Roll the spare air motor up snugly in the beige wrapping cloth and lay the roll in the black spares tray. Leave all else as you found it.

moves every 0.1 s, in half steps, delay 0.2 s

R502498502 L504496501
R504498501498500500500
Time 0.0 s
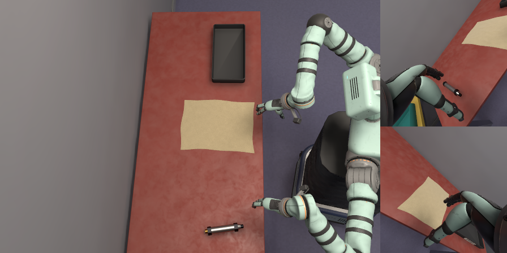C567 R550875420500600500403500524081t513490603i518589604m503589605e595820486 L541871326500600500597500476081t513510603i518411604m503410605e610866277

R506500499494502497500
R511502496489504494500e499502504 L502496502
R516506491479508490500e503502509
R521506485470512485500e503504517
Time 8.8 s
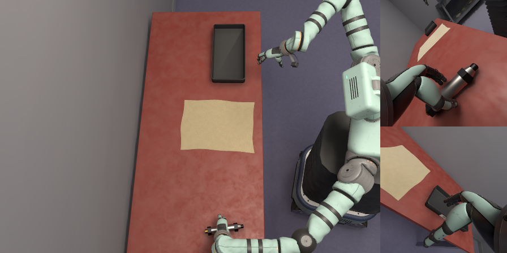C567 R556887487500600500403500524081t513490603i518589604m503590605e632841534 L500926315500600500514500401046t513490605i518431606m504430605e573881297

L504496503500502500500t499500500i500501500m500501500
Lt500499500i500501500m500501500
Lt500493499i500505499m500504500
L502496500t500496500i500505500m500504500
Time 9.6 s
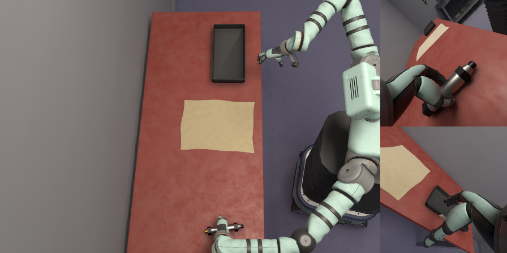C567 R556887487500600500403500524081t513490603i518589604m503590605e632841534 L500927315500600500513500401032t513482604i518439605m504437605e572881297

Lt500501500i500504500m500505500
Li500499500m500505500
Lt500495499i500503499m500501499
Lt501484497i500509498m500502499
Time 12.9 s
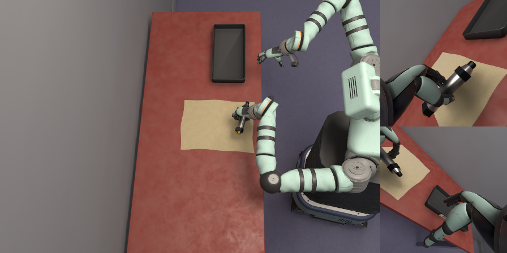C567 R556887487500600500403500524081t513490603i518589604m503590605e632841534 L525908436500600500596500473024t513479604i517443605m503443605e547868356

hold
hold
hold
hold
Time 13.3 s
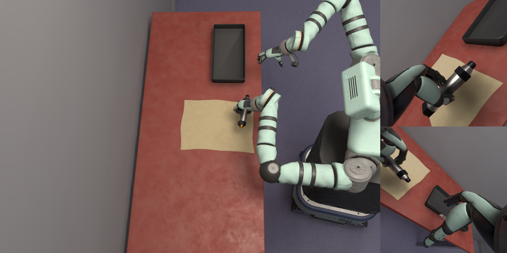C567 R556887487500600500403500524081t513490603i518589604m503590605e632841534 L526908439500600500597500476024t513479604i517443605m503443605e547867358

hold
L501496496
hold
L501494496
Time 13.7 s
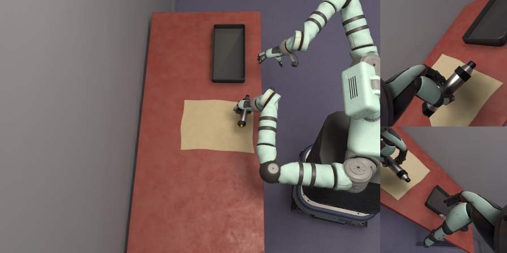C567 R556887487500600500403500524081t513490603i518589604m503590605e632841534 L526908439500600500597500476024t513479604i517443605m503443605e547868358

hold
hold
B502499502
B512494511
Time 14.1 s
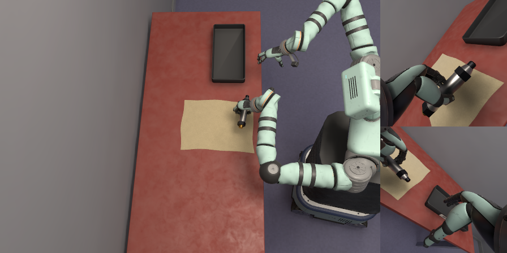C567 R556887487500600500403500524081t513490603i518589604m503590605e632841534 L525908439500600500597500476024t513479604i517443605m503443605e547868358

B526487524
B538481535
B544479540
B543479538
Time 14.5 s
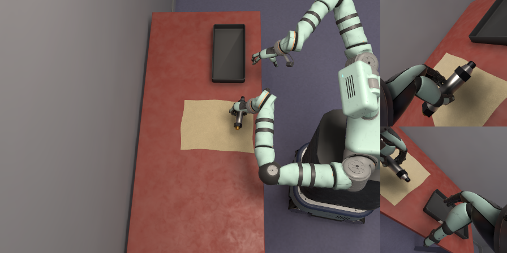C567 R542887486500600501402500517081t513490603i518589604m503590605e614841539 L515908436500600500598500483024t513479604i517443605m503443605e542868358

B535483532
B521489521
hold
hold
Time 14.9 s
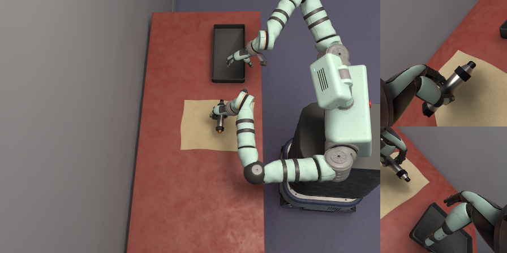C567 R520888486501600500400501508081t513490603i518589604m503590605e590841544 L498909433501600500600499492024t513479604i517443605m503443605e534867356

hold
hold
hold
hold
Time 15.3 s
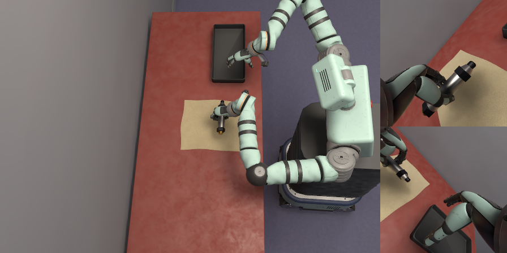C567 R522887485500600500400500508081t513490603i518589604m503590605e589841544 L500908433500600500600500492024t513479604i517443605m503443605e534868356

hold
hold
hold
hold
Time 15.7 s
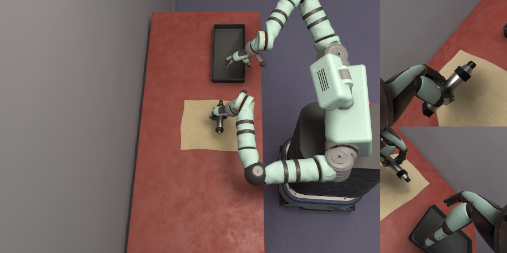C567 R521887485500600500400500508081t513490603i518589604m503590605e589841544 L499908433500600500600500492024t513479604i517443605m503443605e534868356

R509514494t500503501i500497501m500496500 L501518496500502500500
R520532489t500507502i500496501m500498500 L501542494
R529548485500502500500t500502500i500499500m500498500 L503560494500502500500
R531556483t500505500i500495500m500494500 L503566494
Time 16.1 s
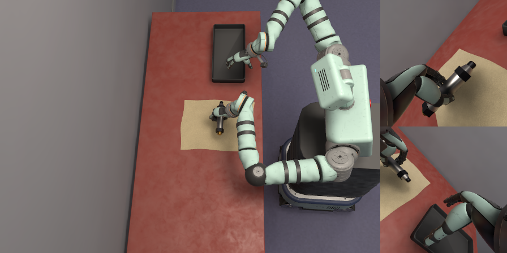C567 R523891484500600500400500508081t513492604i518586605m503587605e589842545 L499913432500600500600500491024t513479604i517443605m503443605e534871356

R529550485500502500500t500504500i500494500m500489500 L503554494
R524538488t500505500i500494500m500490500 L503538496t501482495i500513497m500506499
R516520493t500505500i500495500m500495500 L504520499t500494499i500504499m500502500
Rt500505500i500496500m500498500 Lt500501500i500499500m500499500
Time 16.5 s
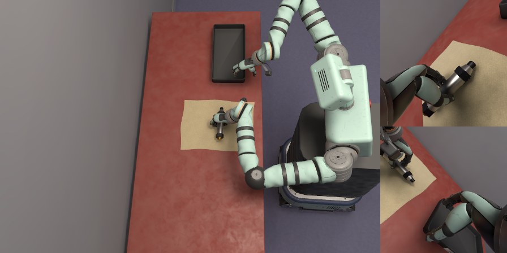C567 R529902482500600500400500509068t513498604i518580605m503578605e587845545 L499926432500600500600500491024t512479604i517443605m503442605e534879355

Rt500507501i500494501m500497500 L502498498t500501500
Rt500502500i500498500m500499500 Lt500501500i500498500m500498500
Lt500502500i500498500m500497500
Lt500505500i500494500m500494500
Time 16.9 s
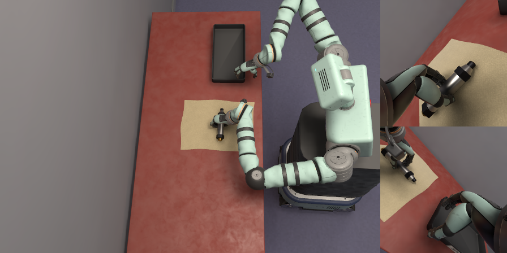C567 R530903481500600500400500509058t513504605i518574606m504575605e587846545 L499927432500600500600500491028t512482605i517441605m503441605e534880355

Lt501509500i500492500m500492500
Lt500507500m500494500
Lt500503500
hold
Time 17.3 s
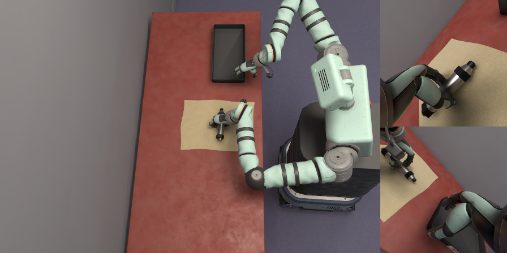C567 R529903481500600500400500509060t513503604i518575605m504575605e587846545 L499927432500600500600500491043t513489605i517434606m503433605e534880355

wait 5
R501496496
hold
hold
hold
R503506484t500503500i500498500m500499500 L502474498
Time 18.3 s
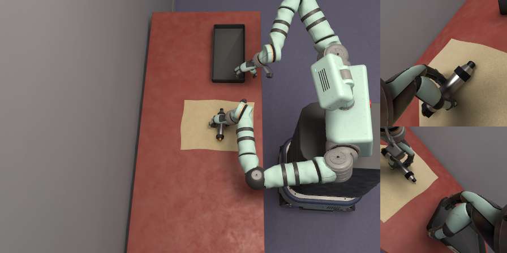C567 R529903481500600500400500509060t513503604i518575605m504575605e587846545 L499927432500600500600500491044t513489605i517433605m503432605e534880355

R503516470t500508500i500494500m500497500 L505450495
R504524456500500502500t500504500i500496500m500496500 L516444478
R504530444t500508500i500494500m500496500 L532450459
R505534438t500501500i500498500m500498500 L545470439
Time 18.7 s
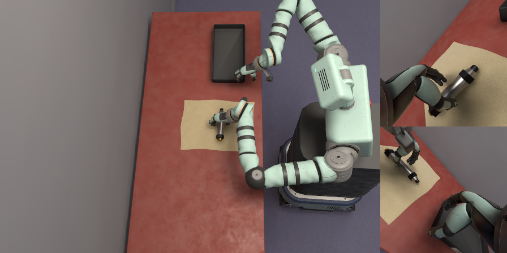C567 R529906477500600500400500510053t513507605i518572605m504574605e583846543 L500921431500600500600500491044t513489605i517433605m503432605e534877355

R505536438t500503500i500497500m500499500 L556492427500500502500
R504538444t500510499i500493500m500496500e439516453 L560504423
R503540452500500502500t500501500i500499500m500499500e446516450 L560508425
R499538459t500498500m500498500e455522457 L557522441
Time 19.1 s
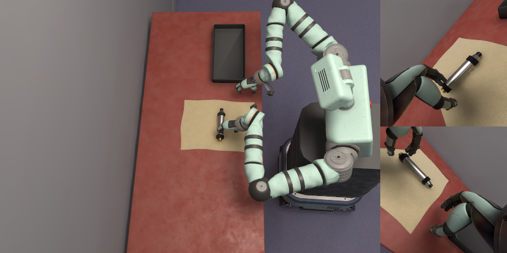C567 R530916463500600500400500510043t513513604i518567605m504570605e566849531 L512917416498600501600502490044t513489605i517433605m503432605e538871338

R500538465m500499500e462530465 L552536461
R499534471 L542542479
R500528478 L532538492
R500514488 L518522499
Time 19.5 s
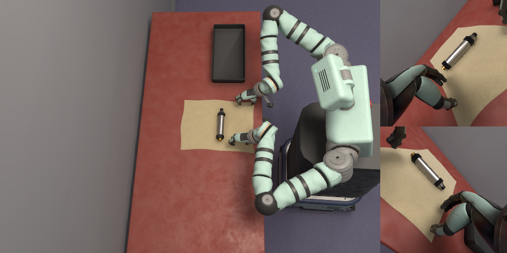C567 R529925455499600500400499510044t513511604i518567605m504568605e557854522 L523924407498600501600502490044t513489605i517433605m503432605e542874330

hold
L504496501
hold
hold
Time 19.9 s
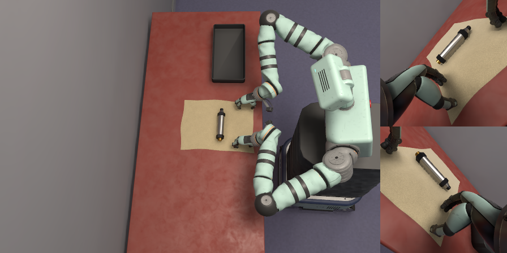C567 R529927453499600500400499510044t513511604i518567605m504568605e556856521 L525927406499600500600501491044t513489605i517433605m503432605e542876330

hold
L500498500
L500498502
hold
hold
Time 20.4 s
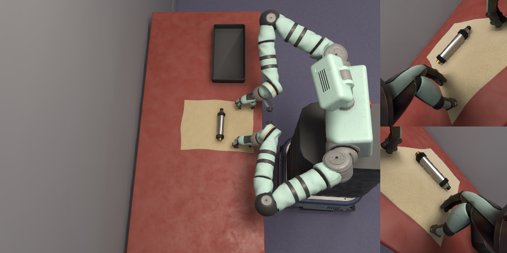C567 R529927453499600500400499509044t513511604i518567605m504568605e556856521 L524927406499600500600501491044t513489605i517433605m503432605e542876330

hold
R502500500 L504500499
R502506500 L506506499
R502510500 L504508499
R500510500 L504508501
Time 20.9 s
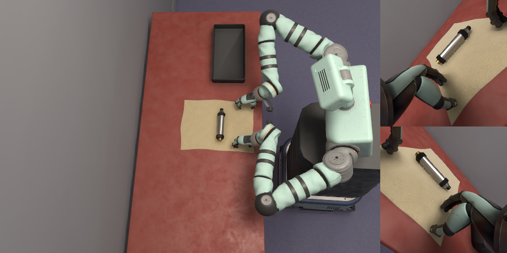C567 R529927453499600500400499509044t513511604i518567605m504568605e556857521 L525928406499600500600501491044t513489605i517433605m503432605e542877330

R502510500 L502508500
hold
R500506502t500505500i500495500m500495500 Lt501495500i500505500m500505500
R498504502 L498506500
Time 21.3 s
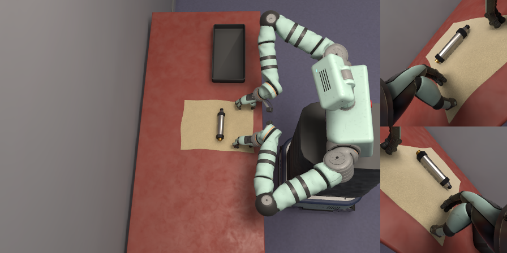C567 R529928453499600500400499509044t512511604i518567605m504568605e555857521 L525928407499600500600501490043t512488604i517433605m503432605e542877330

R496504501t500511500i500490500m500490500 L496504499i500505500m500510500
R496504501i500495500m500495500 L496504499t501495500i500506500m500505500
R496504501t500511500i500492500m500492500 L496504499t501490500i500510500m500508500
R495502503t501511500m500495500 Lt500488500
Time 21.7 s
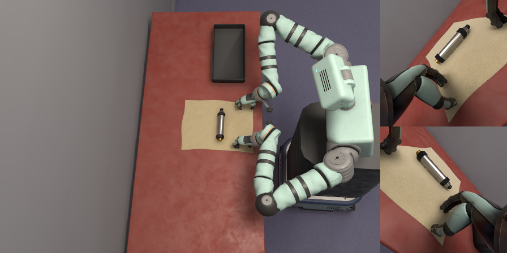C567 R529928453499600500400499509033t512515604i518561605m504561605e555857521 L524928407499600500600501490036t512487605i517437606m503439605e542878330

R495502503t501503500i500495500m500495500 L498504500t500495500m500505500
R496504501t500504500i500494500m500495500 L496504499t500495500i500507500m500505500
Rt500503500i500494500m500495500 Lt500495500i500507500m500505500
Ri500494500m500495500 Li500507500m500505500
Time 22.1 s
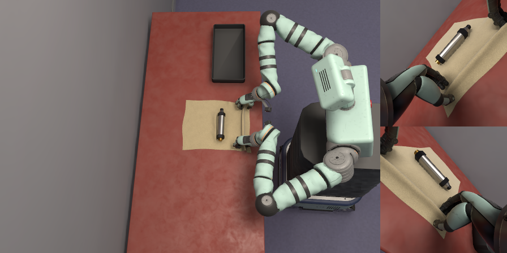C567 R528928454499600500400499509019t513523604i518555605m504555605e556857521 L524928407499600500600501490021t512479605i517445606m503446605e542878330

Rt500505500i500493500m500495500 Lt500494500i500508499m500505500
Rt500505500i500493500m500495500 L502504500t500494500i500509499m500505500
R502504500t500505500i500493499m500495500 Lt500494500i500508499m500505500
Rt500505500i500492499m500495500 Lt500494500i500508499m500506500
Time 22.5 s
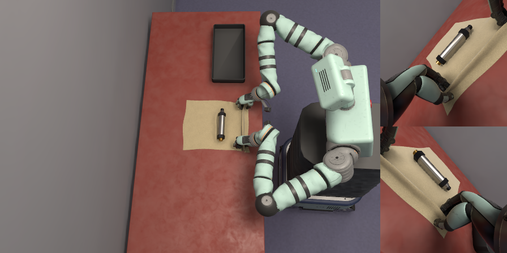C567 R527928454498600500400498509009t513527605i518549606m504549605e556857521 L523928407499600500600501490009t512474605i518452606m503452605e542878330

Rt500505500i500493498m500495500 Lt500494500i500506498m500506500
Rt500505500m500495500 Lt500493499m500506499
Rt500501500m500494500 Lt501494498i499503499m500502499
R500502500t500505499i499498500m500498499 Lt501489496i499507497m501503498
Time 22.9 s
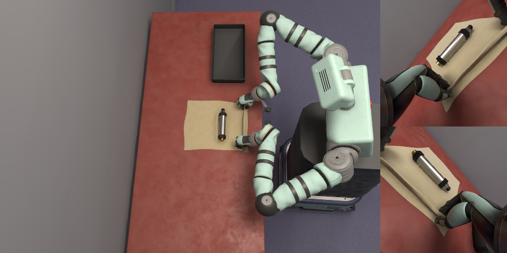C567 R527928454498600500400498509000t513531605i518542605m504544606e556857521 L523928407499600500600501490000t512470606i518458605m503458606e542877330

R496492501t501510497i499494498m500497498 L494492499t502484494i499510496m501505497
R489478504500500498500t501516495i498491497m500496497 L486478501i499511496
R481462503t501516494i499490496m500495497 L479464502500500498500
R479456502 L477456502
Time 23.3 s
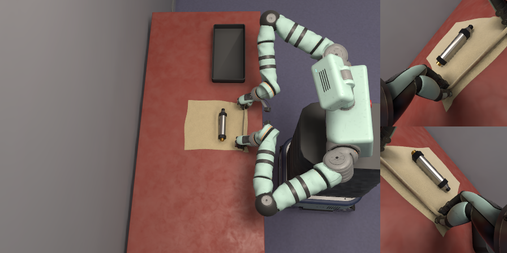C567 R526927454499600500400499509000t513531605i518542605m503541606e556856522 L522927407499600500600501491000t513468605i519458606m503458605e541876330

R479456504 L477456502
R477462504t501516495 L477460502
R486476501 L484474501
R496490501
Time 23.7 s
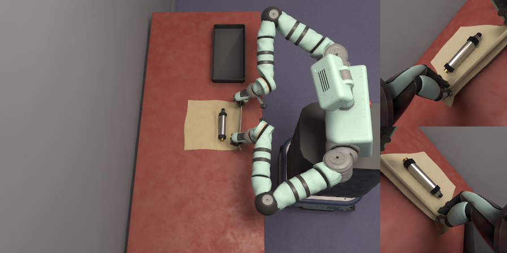C567 R521918455500600500400500509000t513533605i520541605m503541605e558851523 L517919407500600500600500490000t513468605i519458605m503459605e541871330

Rm501495498
hold
R500496500 L502496500
R486486501t501516494 L486486501
R465476504 L465476502
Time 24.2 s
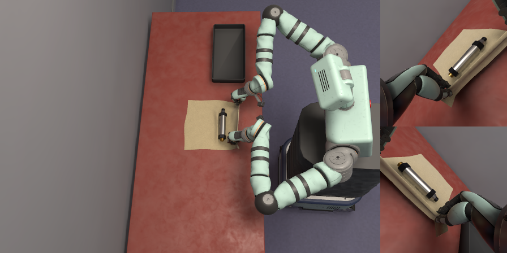C567 R520917455499600500400499509000t513533605i520541605m503541605e558851523 L515917408500600500600500491000t513468605i519458605m503459605e541870330

R446468509 L445468502
R431468510500500500500 L430466506
R423488509 L424486507
R423514511500500500500 L424514507
